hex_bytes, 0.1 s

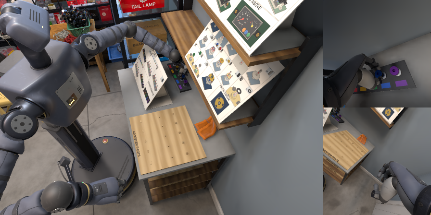R -177 730 164, 0 100 1, 93 0 38, 11, tips 17 28 107, 17 66 108, 6 43 74, -10 40 66, -21 39 60. L 145 1015 1011, -12 99 -7, -82 -14 -55, 19, tips 16 -31 123, 24 -65 125, 6 -66 125, -10 -40 61, -21 -40 56. Base. Camera 1082, -1 81 58, 100 1 0

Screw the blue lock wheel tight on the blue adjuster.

800800800800800800E0F8008008008008008008008008008008008008008008007F77FF8037FE7A79C9F5580181080E8027EE8038008008008018027E0800800800800800800
